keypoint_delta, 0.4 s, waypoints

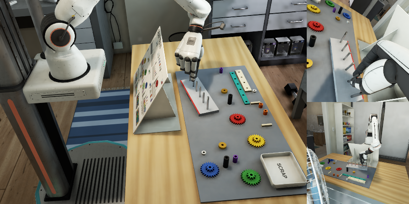R 128 764 1122, -2 100 -6, -39 -6 -92, 0, tips 22 52 177, 23 76 179, 9 64 89, -15 61 79, -31 59 72. Base. Camera 842, -5 63 78, 100 7 0

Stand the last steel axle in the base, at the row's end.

R497503501503501499500500491t502509497i502491497m500500500r500500500l501500501 B500500500
